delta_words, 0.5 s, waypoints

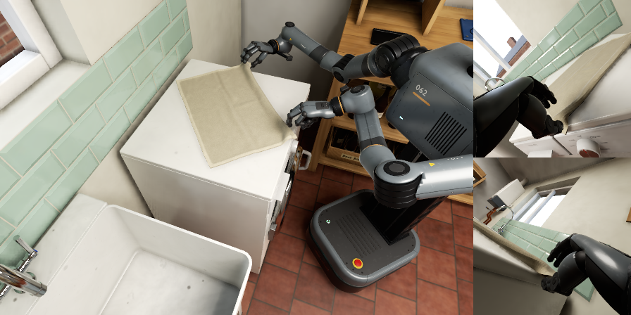R 36 801 1144, -72 53 -44, -46 -85 -27, 33, tips 17 21 123, 26 71 124, 6 70 125, -13 40 67. L 204 766 730, -42 91 1, 91 42 -1, 37, tips 17 -20 124, 26 -73 125, 6 -74 124, -13 -40 67. Camera 825, -1 80 60, 100 2 0

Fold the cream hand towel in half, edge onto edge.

R right 4 down 3 away 1 close 15t500508500i500492500m500490500r500500500 L right 0 open 1t500500500i500500500m500500500r500499500
